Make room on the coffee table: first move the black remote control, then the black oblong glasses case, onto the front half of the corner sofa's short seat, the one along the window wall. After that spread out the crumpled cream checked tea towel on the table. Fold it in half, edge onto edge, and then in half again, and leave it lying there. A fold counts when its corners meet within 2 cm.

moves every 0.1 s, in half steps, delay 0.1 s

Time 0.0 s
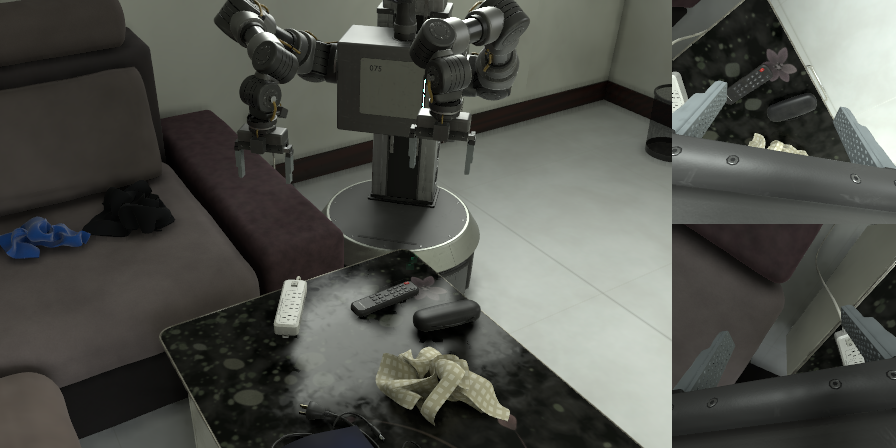C532 R456703627500600500596500473110e440623687 L556680594500600500596500473110e593613647

hold
R501498498498494499500 L498502499499506502500
R504498498497482498497 L498506496497514501497e509492505
R506496494495462497500 L497514494495530501500
R509492492492440493500 L492520493491548504500
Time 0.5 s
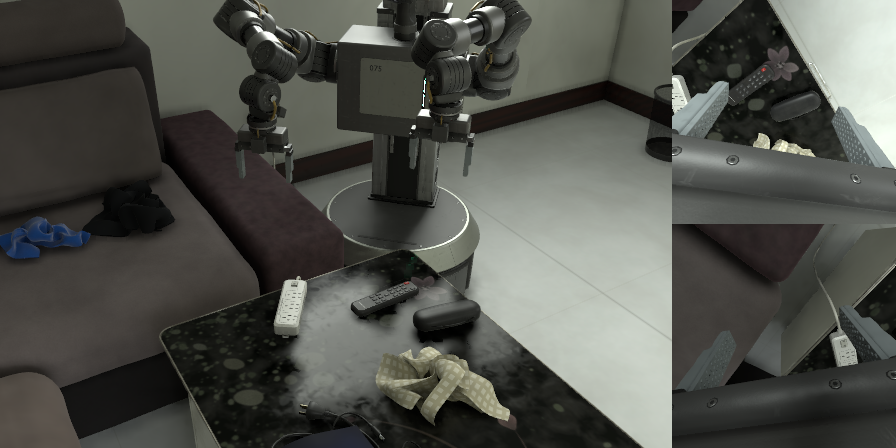C532 R457703627501600498599498485107e439622688 L555681594500600498593500463107e594612648

R513490489489422491500 L490528490488562505500
R516488488487414490496e482502511 L489530487487568506496e539512483
R514490487487414490500e486502508 L486530488487570506500e540520479
R514490487487414490497e488506505 L486532488487570506497e539524476
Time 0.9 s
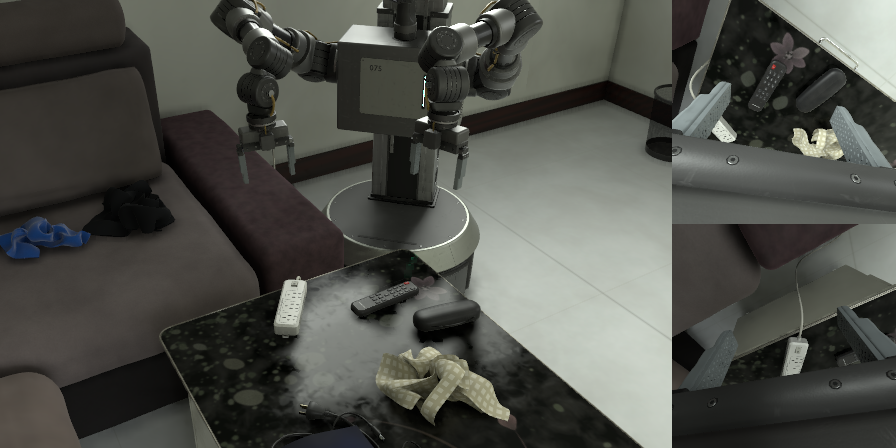C532 R459701625509599494593494535103e437622690 L553687592494600492571499430103e600613646

R516490488486412492500e489506503 L486532488485570505500e533520482
R515488490484412491500e494502503 L486530488484570504500e530518485
R515490490482412492500e496500502 L486530488483570502500e526516487
R515488490479412493495e495504501 L488530489483570502495e528524484
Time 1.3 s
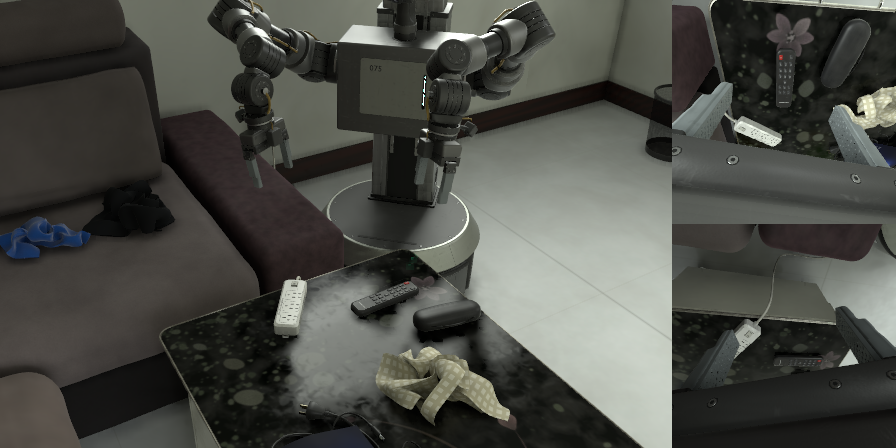C532 R462699622521597492548496588100e436622691 L550694589485598486522490403100e608618641

R516490488476414493500 L487532490481568501500e526524483
R514490487475416495500 L488530489479568500500
R515488490473416494500 L487530490478568499500
R515488490471416495496e493508500 L488530489478568499496e522526485
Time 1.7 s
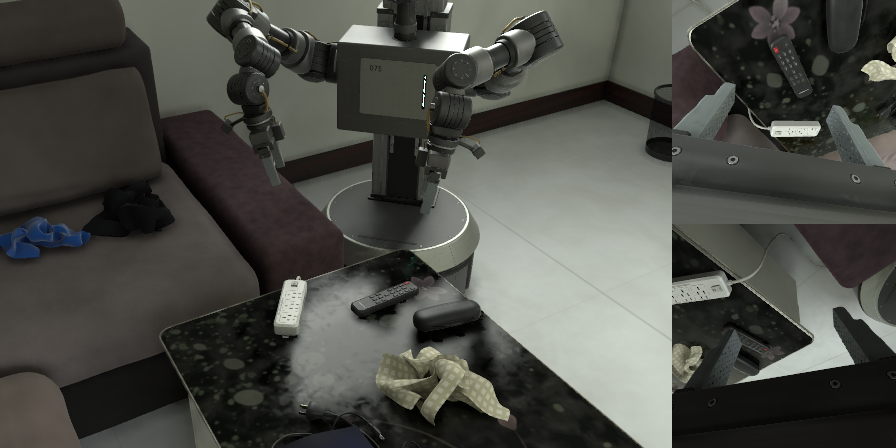C532 R466696620530595492490512599095e435622691 L547700587477596482474476406095e612622639

R514488487467416493500e488512500 L486530488475566499500
R514488487467418493500e490508501 L486532488473566498500
R513488489465418494500e492504502 L488530489471566497500e519520488
R515486490462418494495e492508502 L487530490471566495495e521532484
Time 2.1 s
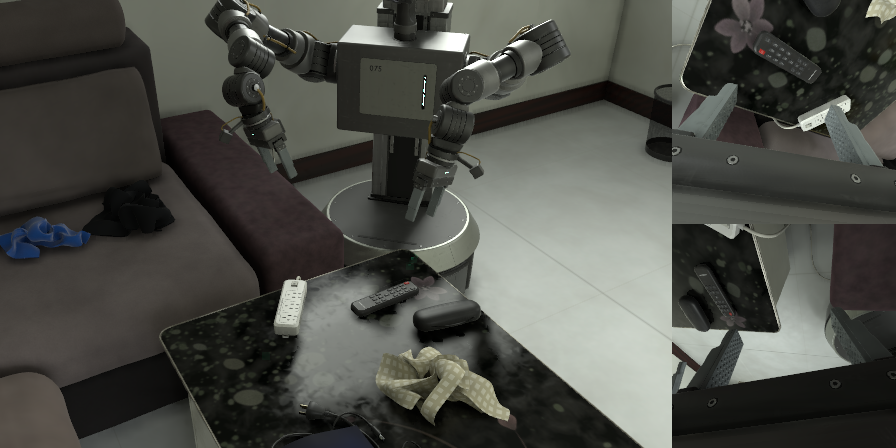C532 R468694617540591491439534571091e434624691 L545707584469592477435462434091e616626636

R516488488459420495500 L486530488471564495500e519536483
R516488488457420494500 L486530488469564494500
R513488489456422496500 L488528489467564493500e516528488
R513488489455424495495e491508499 L488530489466562492495e517532487
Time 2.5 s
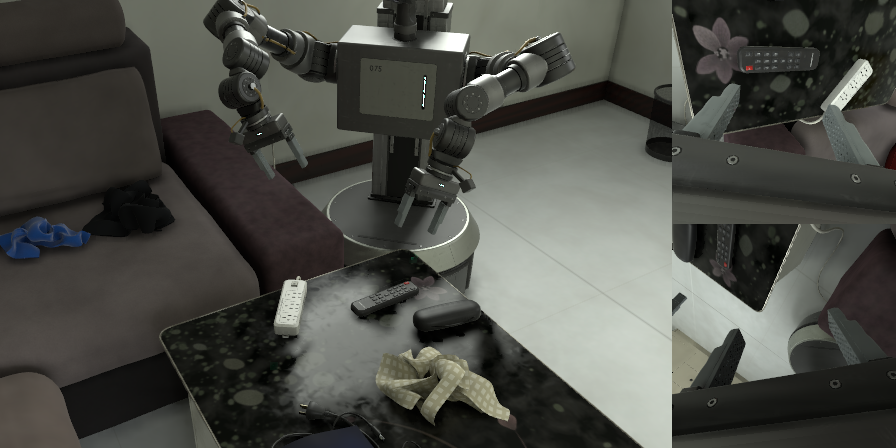C532 R471692615549587490415550515086e433624692 L542713582462589473413456479086e619633633

R516488488452424495500e489512498 L488532489464562491500e513528489
R513488489449426496500e490510501 L486530488463562493500e514530487
R513488489449428496500e491510499 L487528490461560492500e515532490
R515486490447428495496e489514498 L488530489459560491496e513534489
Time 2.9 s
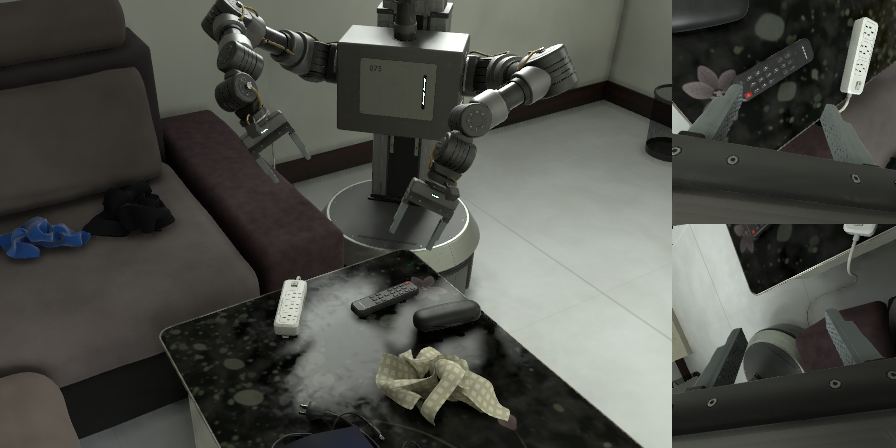C532 R474689613557581488425546453081e431626692 L539719579455584469412463529081e622639630

R516488488446430494500 L488530489459558491500e510530490
R513488489446430494500 L488530489459558491500e514542487
R514488492447432495500 L487526490459556491500e516542488
R514488492450434494497 L487528490462554490497
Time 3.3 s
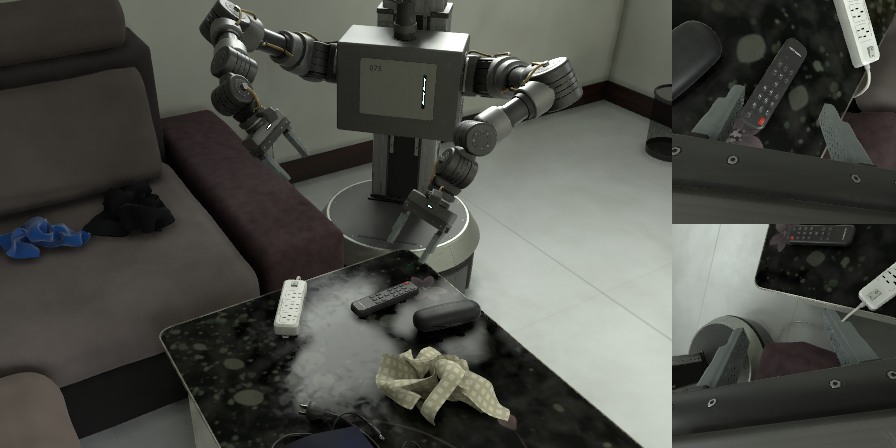C532 R477687611566575490461522410077e430628691 L537725577447578466431484570077e624647628

R510490494457446494500 L491522492468544491500
R507494495470464496500 L494516494478530494500e510528494
R504496498483480497500 L497506498488518498500e512526495
R503498499
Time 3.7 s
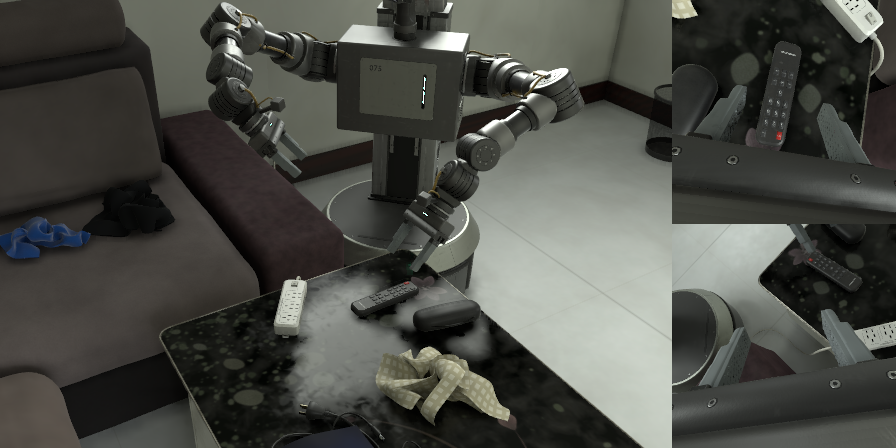C532 R479685610570571493489500401074e431630689 L535729576443575466449500586074e626652627

hold
hold
L500500500
L500504500
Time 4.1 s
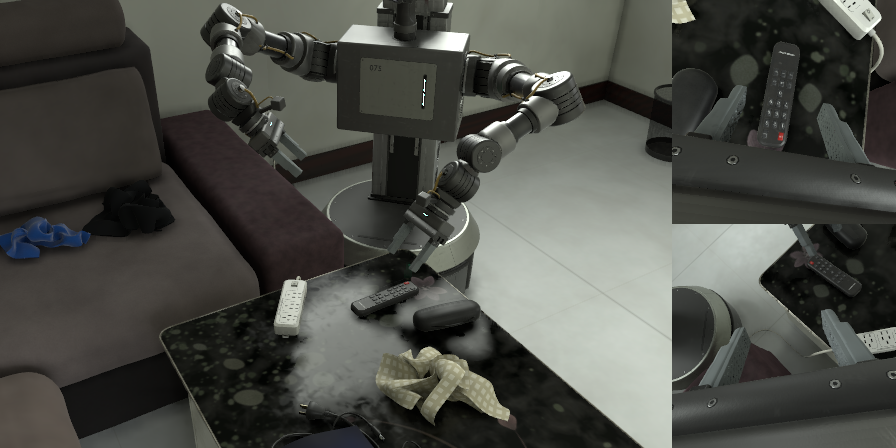C532 R479685610571570493490500401074e431630689 L535729576442574466450500587074e626652627

L498514499
L495528497
L490554497500502500500
L487572495
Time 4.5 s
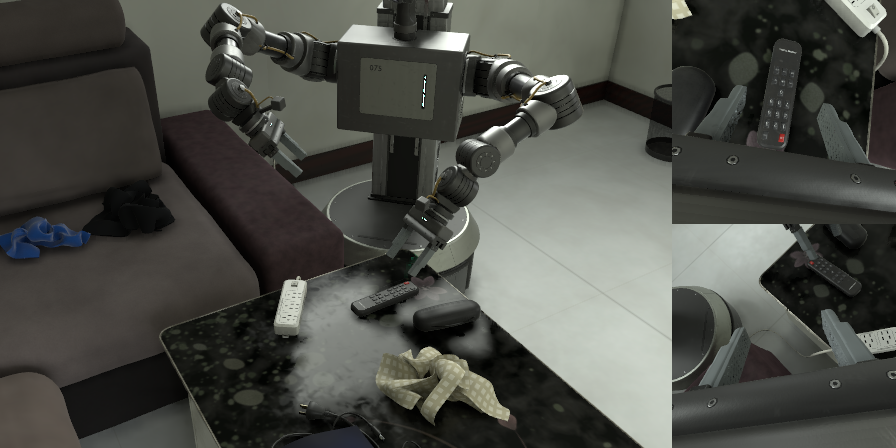C532 R479685610571570493490500401074e431630689 L534734575442574467450500587074e624656626

L489578496500502500500
L491564495
L495544497
L498526499
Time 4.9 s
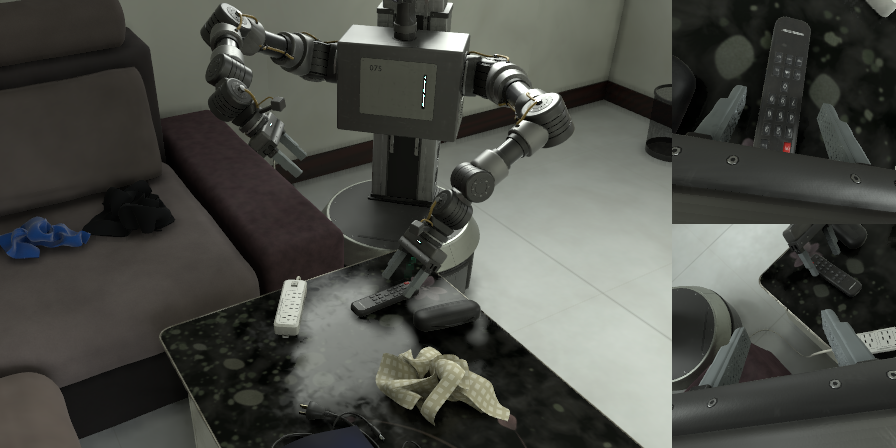C532 R479685610571570493490500401074e431630689 L532748574442575467451500587074e621666624

hold
L500504500
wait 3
L500500500
L500504500
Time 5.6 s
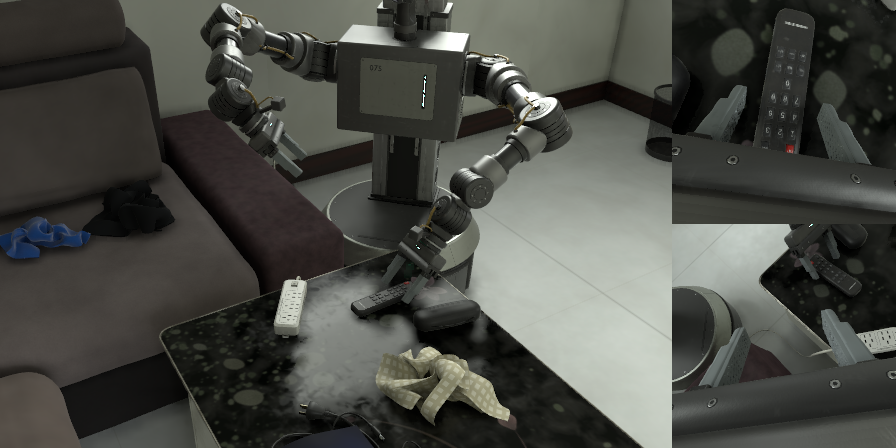C532 R479685610571570493490500401074e431630689 L532749574442574467451500587074e620667624

L500510500
L500512500
L500510500
L500508500
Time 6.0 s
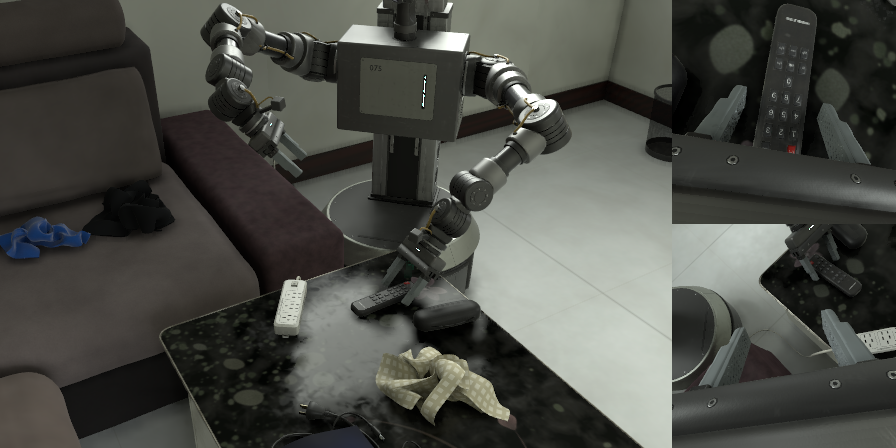C532 R479685610571570493490500401074e431630689 L532752574442574467451500587074e620668624

L500510500
L500512500
L500500500
hold
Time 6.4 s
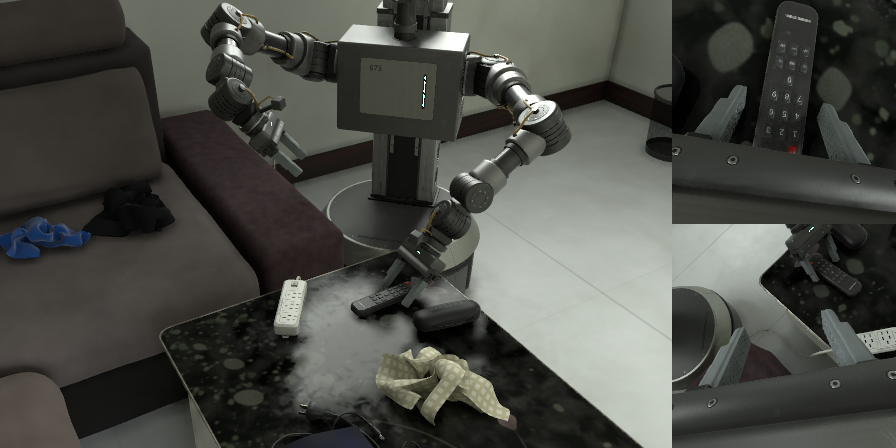C532 R479685610571570493490500401074e431630689 L532752574441574467451500587074e620669624

hold
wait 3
L500500500500500500460
hold
hold
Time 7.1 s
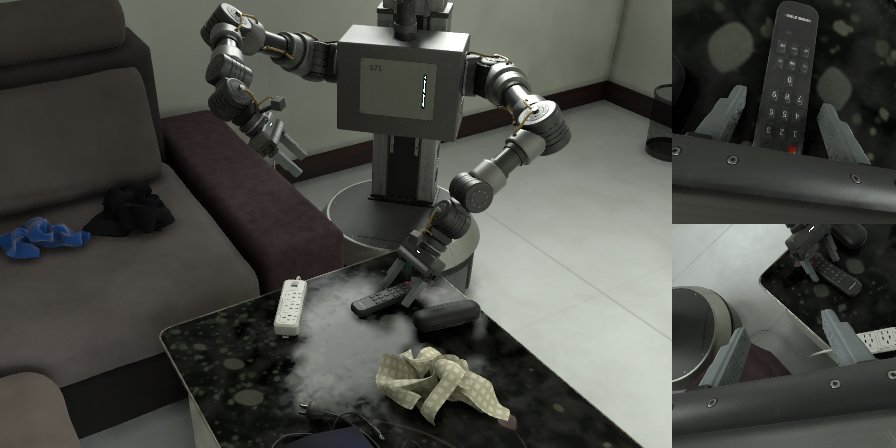C532 R479685610571570493490500401074e431630689 L532752574442574467451500587071e620669624

hold
hold
hold
hold
hold
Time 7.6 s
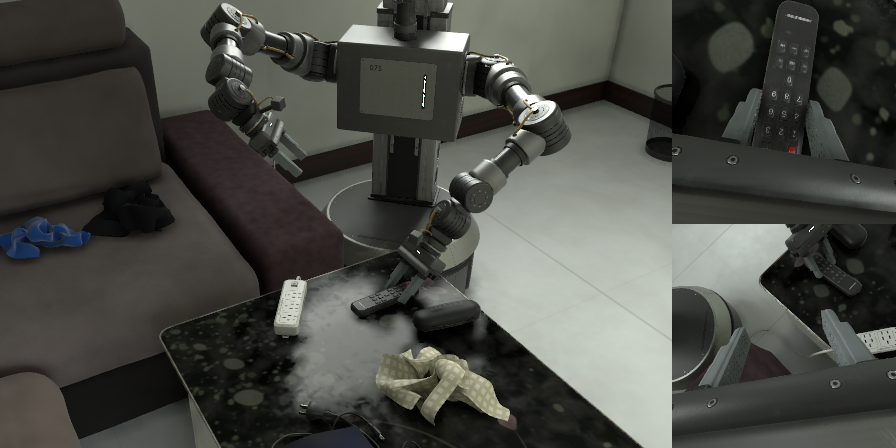C532 R479685610571570493490500401074e431630689 L532752574442574467451500587046e620669624

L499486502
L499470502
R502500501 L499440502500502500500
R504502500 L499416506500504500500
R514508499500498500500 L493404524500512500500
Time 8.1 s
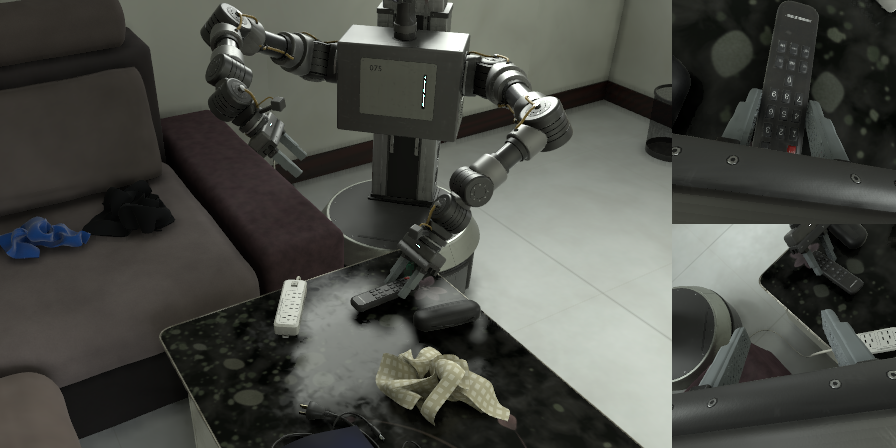C532 R479685610571570493490500401074e431630689 L532744574442575468452500588046e622662625

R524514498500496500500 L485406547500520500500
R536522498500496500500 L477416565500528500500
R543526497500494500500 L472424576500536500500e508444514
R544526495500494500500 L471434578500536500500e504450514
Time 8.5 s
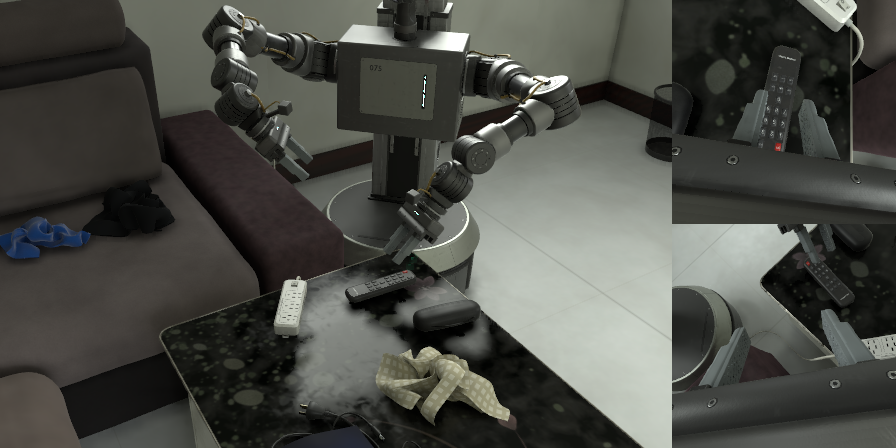C532 R485689609571571495492500400074e433632686 L528726585437574477466500594034e625650627

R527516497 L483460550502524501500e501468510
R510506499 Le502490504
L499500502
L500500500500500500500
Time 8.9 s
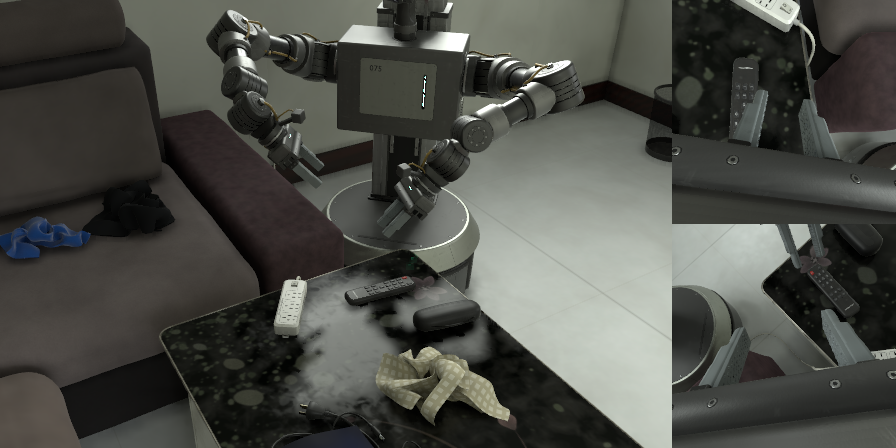C532 R490692609571571496494500400074e435633684 L525719593434574486479500598034e625646628

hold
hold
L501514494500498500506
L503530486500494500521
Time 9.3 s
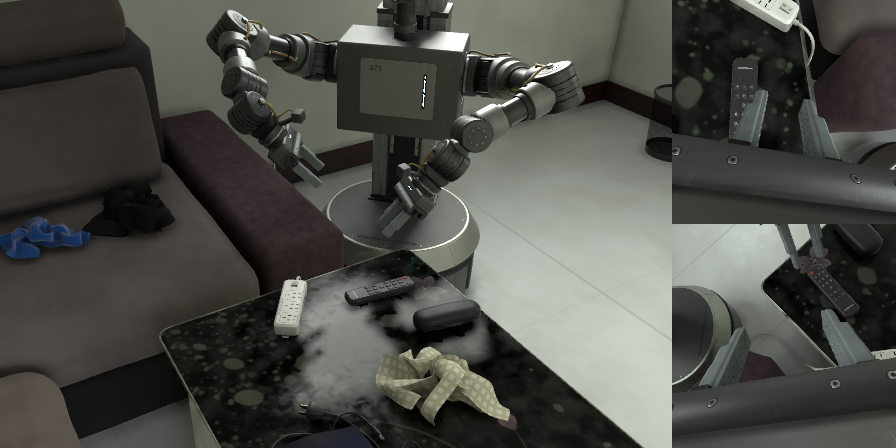C532 R490692609571570496494500400074e435633684 L525719593434574486479500598036e625646628

L509558473500488500500
L515582462500482500521
L516598456500480500500
L515598458500482500505
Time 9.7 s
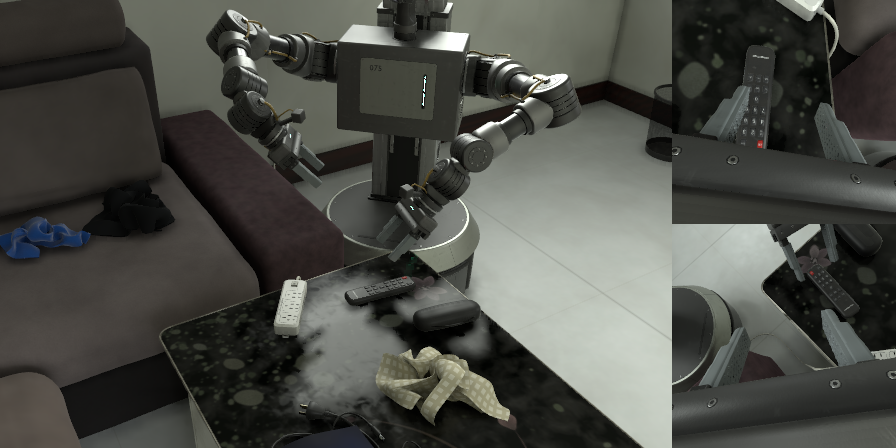C532 R490692609571571496494500400074e435633684 L528735586437574479468500595072e624657626

L508588470500488500500
L503574483498492499500e483548493
L498552492e486528497
L499530497
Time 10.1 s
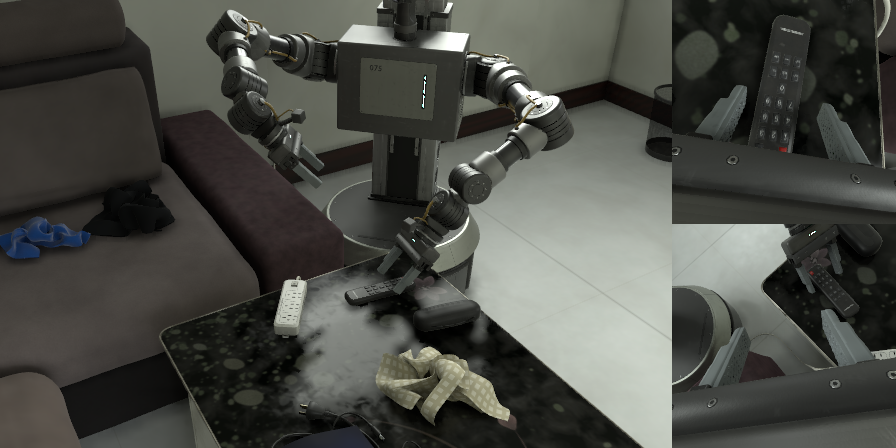C532 R490692609571571496494500400074e435633684 L529750581438575475462500593074e620667624

L498512499
hold
hold
hold
L502502501
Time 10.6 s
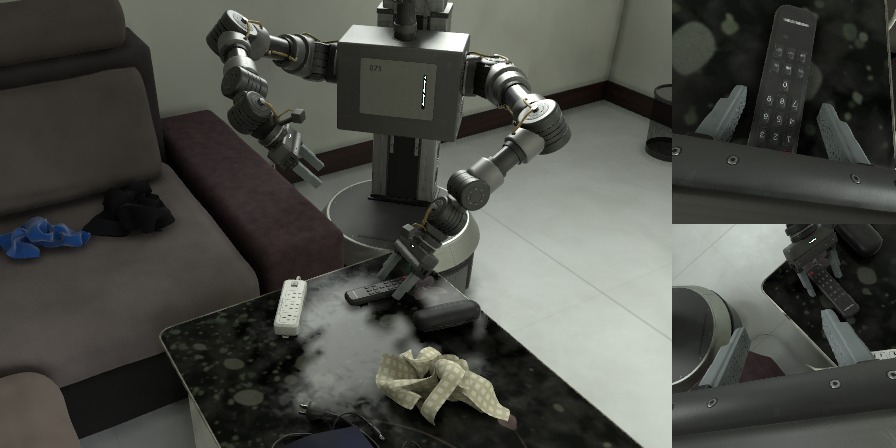C532 R490692609571570496494500400074e435633684 L529752581438575475462500593074e620668624

L500506500
L500512500
L500514500
L500500500
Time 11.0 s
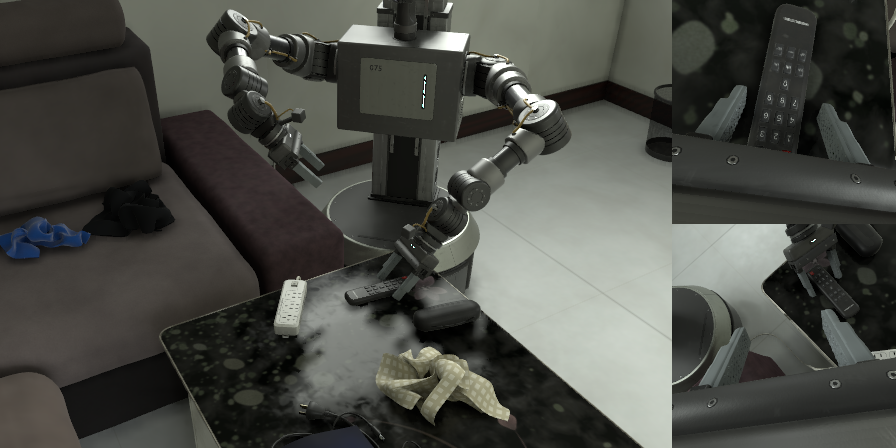C532 R490691609571571496494500400074e435633684 L529752581438574475462500593074e620669624

hold
hold
hold
hold
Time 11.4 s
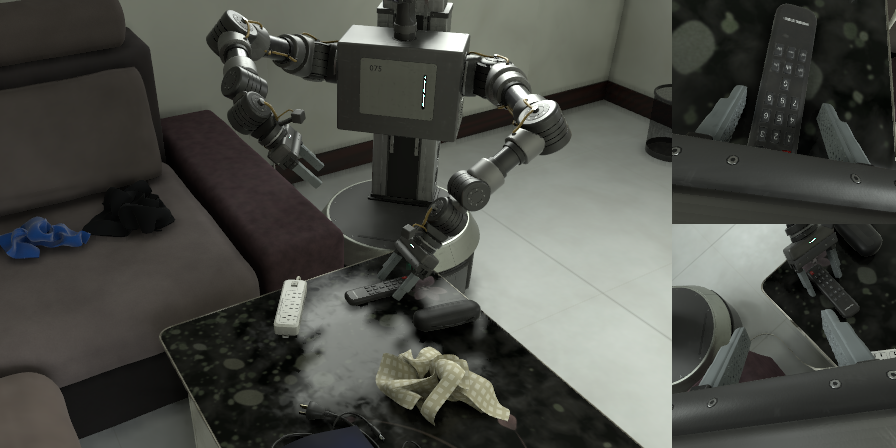C532 R490692609571570496494500400074e435633684 L529752581438575475462500593074e620669624

hold
L500500500500500500460
L500500500500500500460
L500500500500500500460
L500500500500500500460
L500500500500500500471
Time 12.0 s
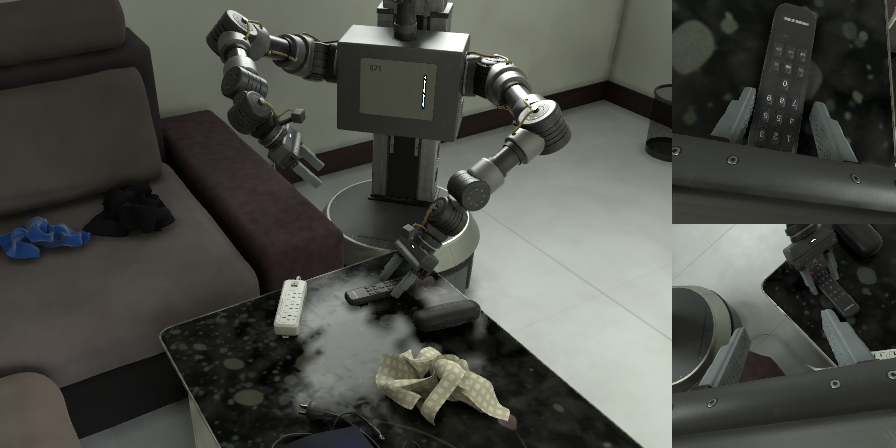C532 R490692609571570496494500400074e435633684 L529752581438575475462500593046e620668624

hold
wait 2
L500484500
L500464500
L498430503
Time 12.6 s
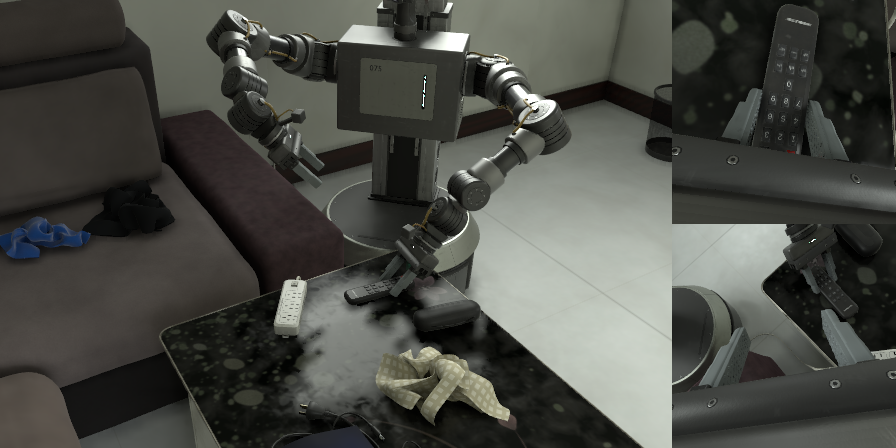C532 R490692609571571496494500400074e435633684 L529750581438575475462500593046e621666624

R502500501 L496406511500504500500
R509506501500498500500 L488392530499514502500
R516510500 L480396551500524500500
R520514498500496500500 L475404568502530501500e504432516
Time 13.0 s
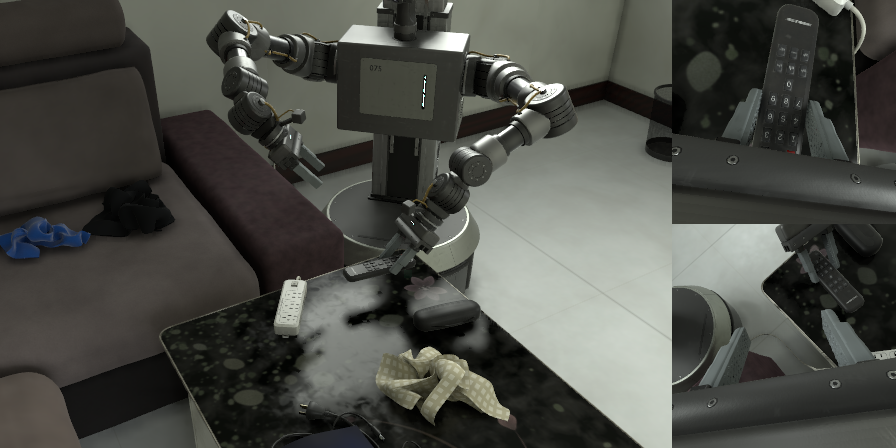C532 R491693609571570497495500400074e436634683 L527732585436574478468501595046e624654626

R520514498 L471408578502534501500e499432518
R520514498500496500500 L470414580500536500500
R520514498 L473422575500534500500
R517512498499498502500 L478440559502526501500
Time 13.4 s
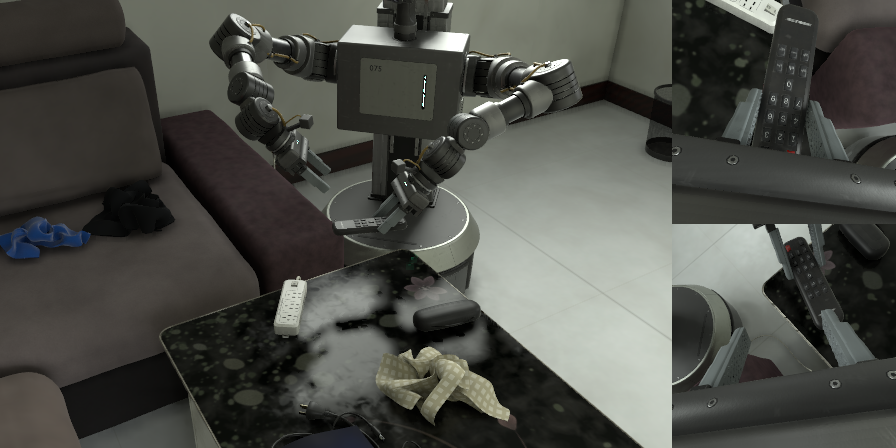C532 R495695608571570499498501400074e438635681 L521714601433574494491500600046e623641630

R510506499 L485460538502516501500
L494482519500508500500
hold
L500498500
